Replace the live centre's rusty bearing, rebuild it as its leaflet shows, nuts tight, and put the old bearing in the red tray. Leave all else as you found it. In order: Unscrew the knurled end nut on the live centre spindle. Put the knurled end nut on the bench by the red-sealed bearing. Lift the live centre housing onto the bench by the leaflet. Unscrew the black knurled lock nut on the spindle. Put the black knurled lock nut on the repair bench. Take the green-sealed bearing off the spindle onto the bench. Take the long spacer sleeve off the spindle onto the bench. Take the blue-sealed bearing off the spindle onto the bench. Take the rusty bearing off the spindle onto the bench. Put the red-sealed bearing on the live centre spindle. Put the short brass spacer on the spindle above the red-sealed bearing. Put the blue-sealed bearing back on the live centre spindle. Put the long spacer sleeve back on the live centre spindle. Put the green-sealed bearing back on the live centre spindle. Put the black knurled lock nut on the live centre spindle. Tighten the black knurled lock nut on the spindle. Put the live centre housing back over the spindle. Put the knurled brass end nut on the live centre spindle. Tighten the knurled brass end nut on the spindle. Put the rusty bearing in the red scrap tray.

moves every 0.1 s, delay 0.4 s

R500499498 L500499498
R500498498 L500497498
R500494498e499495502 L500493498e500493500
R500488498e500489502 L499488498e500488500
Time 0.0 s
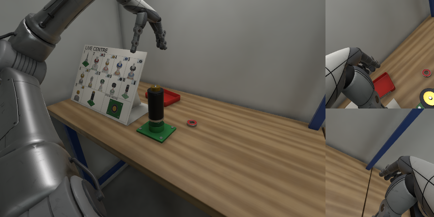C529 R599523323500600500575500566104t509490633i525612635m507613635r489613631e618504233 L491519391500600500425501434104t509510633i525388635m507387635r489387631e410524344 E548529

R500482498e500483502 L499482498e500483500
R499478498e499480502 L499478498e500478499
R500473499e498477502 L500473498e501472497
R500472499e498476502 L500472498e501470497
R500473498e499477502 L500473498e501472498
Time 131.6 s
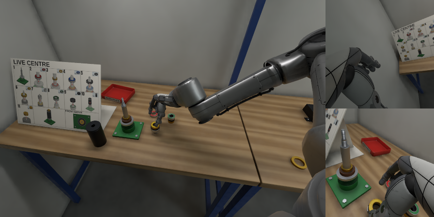C541 R487616370463592487466500594038t512513634i516588635m507547580r489543571e594536344 L344514279500600501534501406104t509510633i525388635m507387635r489387631e358519187 E480541

R475504489
R481502491
R489501495
hold
hold
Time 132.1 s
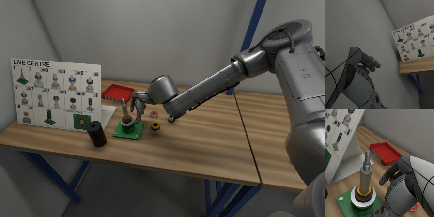C541 R467618371464592486466500594038t513513634i516588635m506547580r489544571e577539350 L344515278500600501534501406104t509510633i525388635m507387635r489387631e358520187 E480541

hold
hold
R501500499t500499500i500498500
R501501499t501503500i500495500
Rt501506500i500492500
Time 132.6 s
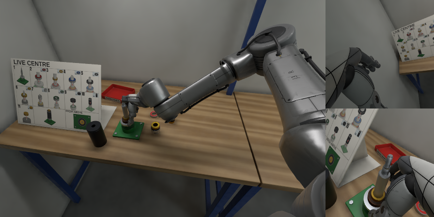C541 R463619369464592487466500594038t513513634i516588635m506547580r489544571e574540351 L344515279500600500534500406104t509510633i525388635m507387635r489387631e358520187 E480541

Rt502509500i500490500
Rt502509500i500489500
Rt501508500i500496500
Rt501507500i500501500
Rt500502499i501493498m500500499
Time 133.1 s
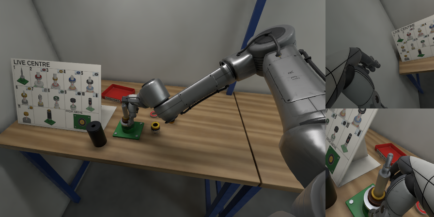C541 R463619369463592487466500594031t513517634i516582635m506547580r489544571e574540351 L344515279500600501534500406104t509510633i525388635m507387635r489387631e358520187 E480541

Rt500508498i502484497m500500496r500500497
Rt500514496i502478495
R501498499t501516496m500500497r500500497
R501495498t501516496i502480495m500500497r500500497
R501487498t501516496m500500497r500500497e499488499
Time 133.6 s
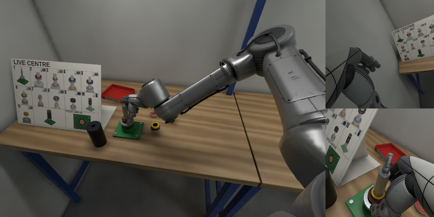C541 R463619369463592487466500594023t514524634i517578635m507547578r489544570e574540351 L344515279500600501534500406104t509510633i525388635m507387635r489387631e358520187 E480541

R501478499t501516497m500500497r500500497e499482498
R502472499t501519496i502479495m500500497r500501497e500476496
R501470499t501519496m500500497r500501497e500477496
R501469499t501519496m500500497r500501497e501475495
R501467499t501518496m500501497r500501498e501474494
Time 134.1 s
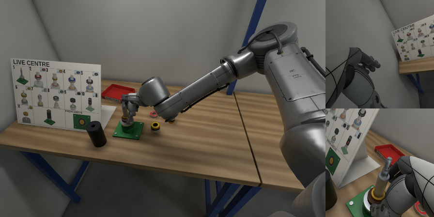C541 R463615369463592487466500594022t514524633i517576635m507547573r489544565e574536350 L344515278500600500534500406104t509510633i525388635m507387635r489387631e358520186 E480541

R502468499t501519496e501475493
R502468498t501519495r500502499e501476493
R502468498t501519496e501475492
R502468501t501519496e501476492
R503470508t501519495e501479492
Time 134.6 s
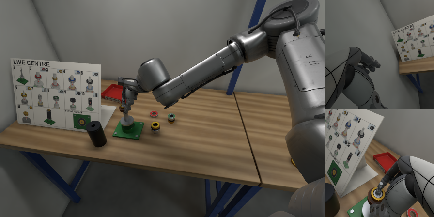C541 R463599369463592487466500594022t514524634i515575636m507548568r489545561e576523347 L344514278500600500534500406104t509510633i525388635m507387635r489387631e359519187 E480541

R504475517t501520495e501483493
R507492527t501520495e500495498
R508510533t501520495e498508504
R509525534t501520495e497518508
R508531531t501520495e495524510
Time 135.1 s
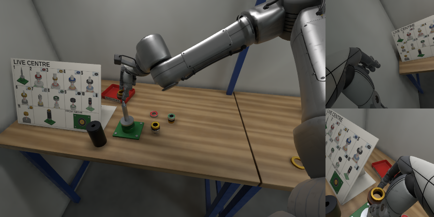C541 R464585373463592487466500594022t514523634i516575636m507548568r489547560e577512344 L344514279500600501534500406104t509510633i525388635m507387635r489387631e359519187 E480541

R507534527t501520495e495527510
R507536526t500520495e494528510
R507537526t500520495e493531510
R507537526t500520495e493530509
R508538526t500520495e493531508
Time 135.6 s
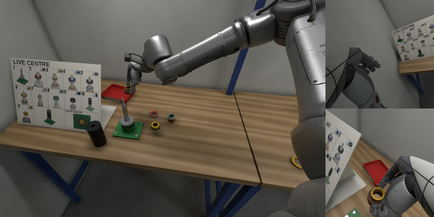C541 R467596389464592486465501594022t514523634i516575636m507548568r489547560e576520346 L344514279500600501534500406104t509510633i525388635m507387635r489387631e359520186 E480541

R508539527t500520495e490532508
R507538526t500520495e489531507
R506536523t500520495e487529506
R504534517t500520495i504480494
R502532510t500520495
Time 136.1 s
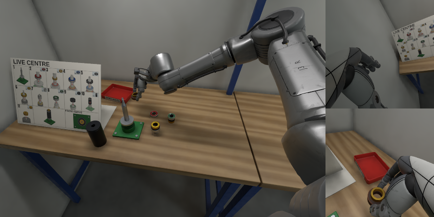C541 R470616403464592486465501594022t514523634i516575636m507548568r489547560e572534351 L344514278500600501534500406104t509510633i525388635m507387635r489387631e359519187 E480541

R501525505t500520495
R501516501t500520495
R502507499t500520495
Rt500520495
Rt500520495
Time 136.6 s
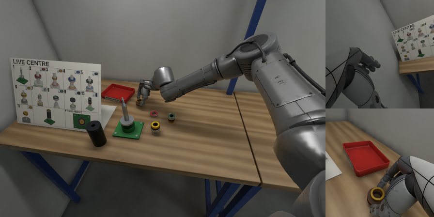C541 R471633411464592486465501594022t514523634i517574636m507548568r489547560e568547352 L344514278500600501534500406104t509510633i525388635m507387635r489387631e359519186 E480541

Rt500520495
Rt500515497i501485496
Rt500505499i500495499
Rt500499500i500501500
hold
Ri501500500
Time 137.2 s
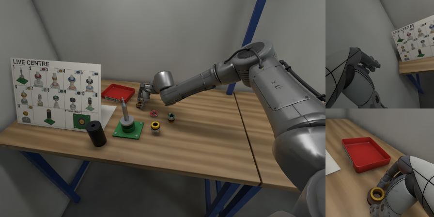C541 R471635411464592487466500594022t514523634i517574635m507548568r489547560e568550353 L344514278500600501534500406104t509510633i525388635m507387635r489387631e359519187 E480541

Rt500499500i501500500
R501498500t499497500i500503500
R501496500t499494500i500509500m500499504r500499503
R502493499i499509500m500499507r500497506
R502487498t500497500i499505500m500498508r500497507
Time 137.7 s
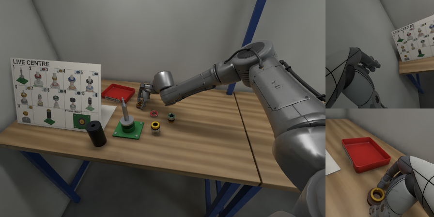C541 R471635411463592487466500594025t514521634i517577636m507548568r489547560e568550353 L344514278500600500534500406104t509510633i525388635m507387635r489387631e359519187 E480541

R503480498t500501500m500500507r500498507
R508474493t500501500m500500505
R515474485r500500503e517476495
R527483477
R535496470m500500501
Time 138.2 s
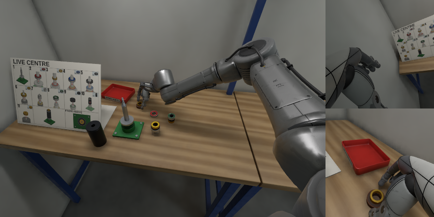C541 R471631411463592487466500594035t513515634i517585636m507546576r489544567e569546352 L344514278500600500534500406104t509510633i525388635m507387635r489387631e359519186 E480541

R538506469
R534509471
R523513480
R513516488
R505511495
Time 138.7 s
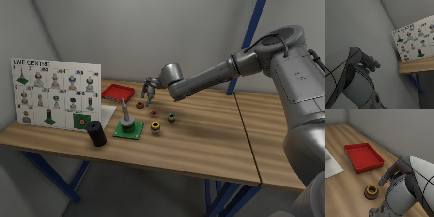C541 R482623401463592488466499594034t513516634i517585636m507547580r489543571e586541348 L344514278500600501534500406104t509510633i525388635m507387635r489387631e359519187 E480541

hold
hold
hold
R501505499
R501512499e497509502
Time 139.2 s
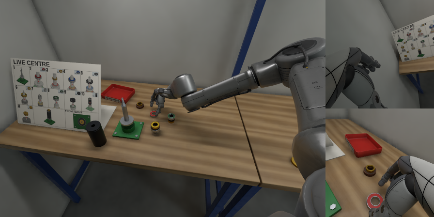C541 R491629394463592487466500594034t513516634i517585636m507547580r489543571e593546345 L344514279500600500534500406104t509510633i525388635m507387635r489387631e359519187 E480541

R500515499e497511503
R501513499e497511502
R501508499e498509501
Re498503502
hold
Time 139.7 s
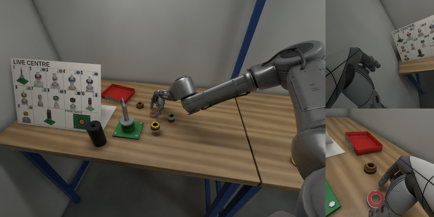C541 R490633394464592487466500594034t513516634i517585636m507547580r489543571e592549346 L344514279500600501534500406104t509510633i525388635m507387635r489387631e358519187 E480541

hold
Rt500501500i500498500
R500502499t501504500i500495500
Rt501508500i500491499
R501503499t502511500
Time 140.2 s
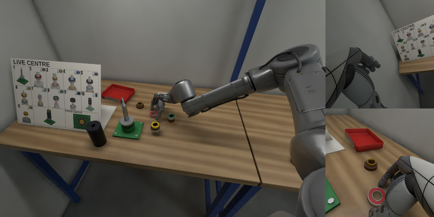C541 R490635394464592487466500594034t513516634i517585636m507547580r489543571e592550346 L344514279500600501534500406104t509510633i525388635m507387635r489387631e358519187 E480541

Rt502511500i500495500
Rt500501500i500499500
Rt500507499i500492499m500500498r500500499
Rt501515497i502485497m500500496r500500497
R500501499t501520495i502482495
R500499499t501520496i502485496m500500497r500500497
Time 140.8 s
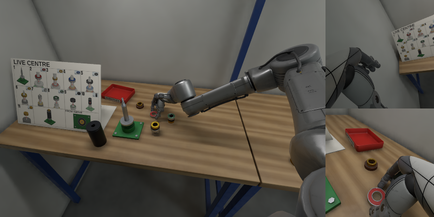C541 R490635394464592486466501594025t514521634i517577635m507547580r489543571e592550346 L344514279500600501534501406104t509510633i525388635m507387635r489387631e358519187 E480541

R500491499t502522495i502482495m500500497r500500497
R499480498t502521495m500500497r500500497
R495467494t501515497i501488497m500500497r500500497
R490460489t500509499i500492499m500500497r500501497
R485456484t501511499i501490498m500500497r500501497
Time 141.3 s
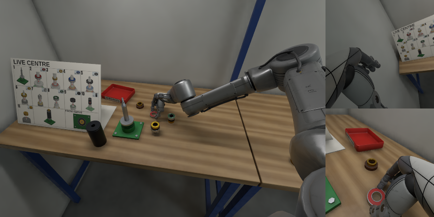C541 R490634394464592486466501594022t514522634i517574635m507547575r489544567e592549346 L344514279500600500534500406104t509510633i525388635m507387635r489387631e359519186 E480541

R483456482t501513498i502487497m500500497r500501497e490469500
R482456482t501516497i502485496m500501497r500501498e490466499
R481456482t501518496i502483495r500501499e487468499
R480455481t501520496i502481495m500502499r500502499e487468498
R479455481t501521495e486467497
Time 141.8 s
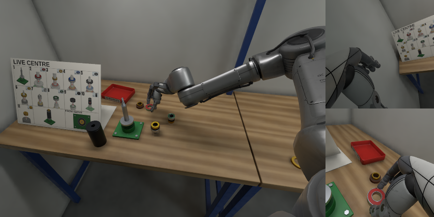C541 R484615388463592487466500594023t514522634i516575635m507547570r489545562e591536345 L344514279500600501534500406104t509510633i525388635m507387635r489387631e358519187 E480541

R478456480t501521495e484469497
R477460479t501520495e482473498
R474471476t501520495i504480494e479481501
R474484476t501520495e476490504
R482501482t500520495i503480494e481501506
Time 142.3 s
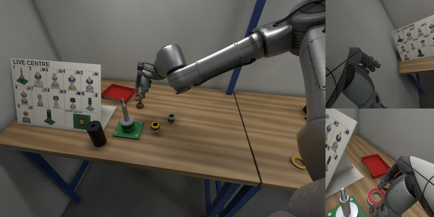C541 R474593379463592487466500594023t514523634i516574635m507549568r489547560e585520343 L344514279500600500534500406104t509510633i525388635m507387635r489387631e359519187 E480541

R491512491t501520495e489508506
R498517497t501520495
R501515499t501520496
R502508499t501520496
R501502498500500501500t500520496
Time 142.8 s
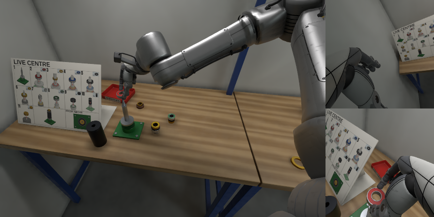C541 R463587370464592487466500594023t514522634i516574635m507549568r489547560e577516345 L344514279500600500534500406104t509510633i525388635m507387635r489387631e359519187 E480541

Rt500521495
Rt500521495
R502499500t500521495
R503501502t500521495
R503503503t500521495
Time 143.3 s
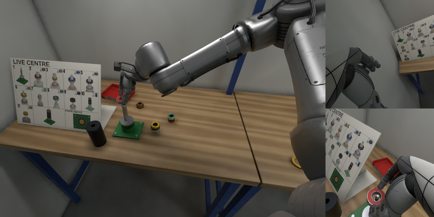C541 R462591369463592487466500594023t514522634i516574635m507549568r489547560e577519346 L344514279500600501534500406104t509510633i525388635m507387635r489387631e359519187 E480541

R502504502t500521495
R501504500t500521495
R501504499t500521495
R502505498t500520495
R502505498t500520495
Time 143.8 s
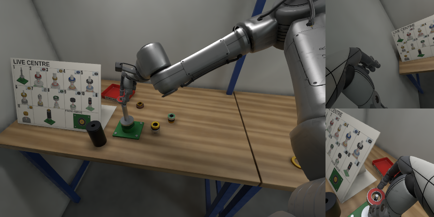C541 R463593370463592487466500594023t514522634i516574635m507549568r489547560e577520346 L344514279500600500534500406104t509510633i525388635m507387635r489387631e359519187 E480541

R501504499t500520495
R501504500t500520495
R501505499t500520495
R502505499t500520495
R502505499t499520496
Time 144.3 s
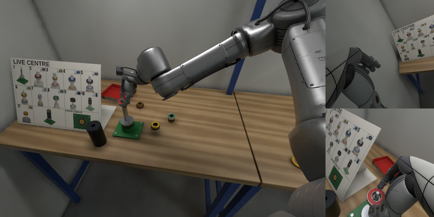C541 R463595370463592487466500594023t514522634i516574635m507549568r489547560e577523347 L344514279500600501534500406104t509510633i525388635m507387635r489387631e359519187 E480541

R501505500t499520496
R501505500t499520495
R501503500t499521495
Rt499521495
Rt499521495
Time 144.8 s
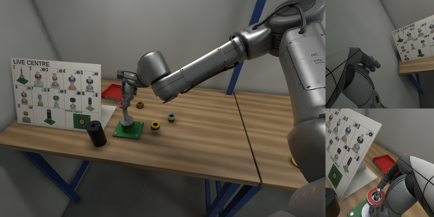C541 R463599370463592487466500594023t514522634i516574635m507549568r489547560e576525348 L344514279500600501534500406104t509510633i525388635m507387635r489387631e359519187 E480541

Rt499521495
Rt499521495
R501505500t499521495
R501512500t499521495e496507503
R501518500t499521495
R501519500t499521495
R501520499t499521495i503482495
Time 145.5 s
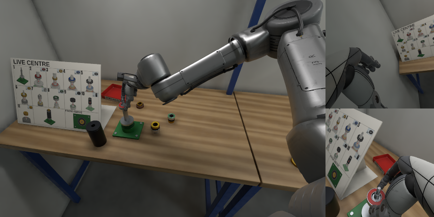C541 R463600370463592487466500594023t514522634i516573635m507549568r489547560e576527348 L344514279500600501534500406104t509510633i525388635m507387635r489387631e359519187 E480541

R501519499t499522495
R502521499t499522495
R502521500t499522495
R502519500t499521495e495514502
R502514499t499522495e497510502
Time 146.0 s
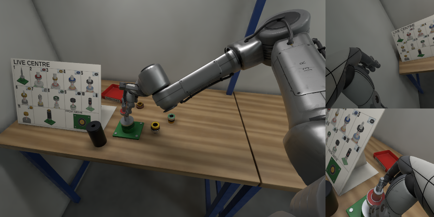C541 R463610370463592487466500594024t514521634i517573635m507549568r489547560e575535350 L344515279500600501534500406104t509510633i525388635m507387635r489387631e358520187 E480541

R502508499t499522495
Rt499521495
Rt499521495
Rt499521495
Rt499519496i502483495
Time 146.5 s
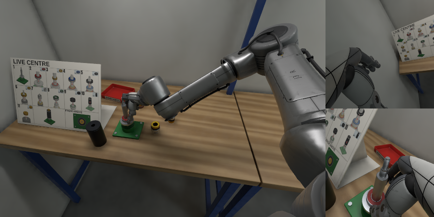C541 R463619370463592487466500594023t514522634i517573635m507549568r489547560e575541351 L344515279500600501534500406104t509510633i525388635m507387635r489387631e358520187 E480541

Rt499509499i501492499
R501500500t500499500i500501500
hold
R502500499i500501500
Rt500500499i500501500
R501499499t500499500i500502500
R501497499t499495500i500507500m500499502r500499502
R501495499t499494500i500511500m500499506r500498505
R506494501t499496500i499508500m500500506r500499506
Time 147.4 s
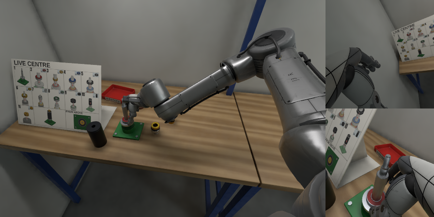C541 R463620370463592487466500594026t514520634i517575635m507549568r489547560e575542351 L344515279500600500534500406104t509510633i525388635m507387635r489387631e358521187 E480541

R511496503t500499500m500500507r500499506
R519497506t500501500m500499506r500499505
R524497507m500499505r500498504
R524497507r500499503
R519497505
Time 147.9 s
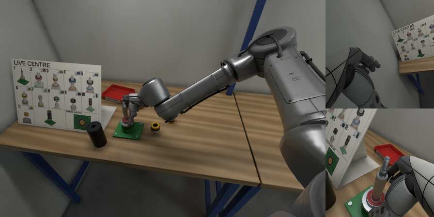C541 R464618371463592487466500594037t513514634i516586635m507548574r489545566e577541350 L344515279500600501534500406104t509510633i525388635m507387635r489387631e358521187 E480541

R511498503
hold
hold
hold
hold
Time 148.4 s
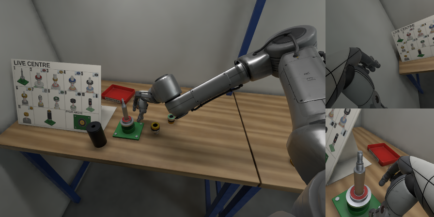C541 R474617374463592487466500594035t513515634i516586635m507547580r489544571e585539348 L344515279500600501534500406104t509510633i525388635m507387635r489387631e358521187 E480541

R502499499t500499501i500503501
Rt499493501i500510501
Rt497484501i500518501
Rt497479499i501521498
Rt497483498i500515497
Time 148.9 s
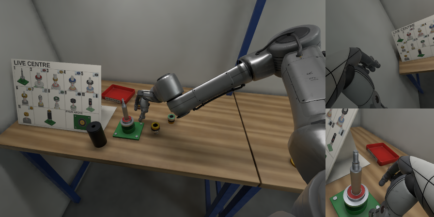C541 R474617374463592487466500594036t513515634i516587636m507547580r489544571e585539348 L344515279500600500534500406104t509510633i525388635m507387635r489387631e358521187 E480541

hold
hold
Ri500504499
Rt500503501i500501500
R500500503t501506501i500497501e494497501
